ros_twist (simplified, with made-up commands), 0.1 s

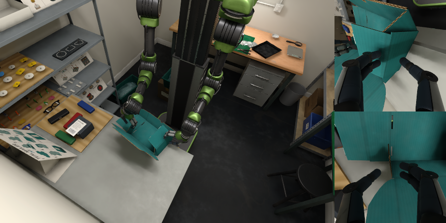R 459 -157 917, 2 7 -100, 7 99 7, 41, tips 0 -29 145, 12 28 147, -12 28 147. L 412 121 884, 15 -69 -70, 4 72 -70, 41, tips 0 30 146, 12 -28 147, -12 -28 147. Base. Camera 959 331 1979, -55 -24 -80, -48 88 6

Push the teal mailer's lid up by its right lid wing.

right_twist: {linear: {x: -0.026, y: 0.008, z: -0.082}, angular: {x: -0.06, y: -0.36, z: 0.00}}
right_gripper: {position: 0.035}
right_thumb: {thumb_x: 0.000, thumb_y: 0.031, thumb_z: -0.010}
right_index: {index_x: 0.000, index_y: -0.023, index_z: -0.007}
right_middle: {middle_x: 0.000, middle_y: -0.033, middle_z: -0.007}
left_twist: {linear: {x: 0.000, y: 0.000, z: 0.000}, angular: {x: 0.00, y: 0.00, z: 0.00}}
left_gripper: {position: 0.038}
left_thumb: {thumb_x: 0.000, thumb_y: 0.000, thumb_z: 0.000}
left_index: {index_x: 0.000, index_y: -0.017, index_z: 0.000}
left_middle: {middle_x: 0.000, middle_y: 0.000, middle_z: 0.000}
cmd_vel: {linear: {x: 0.000, y: 0.000}, angular: {z: 0.00}}
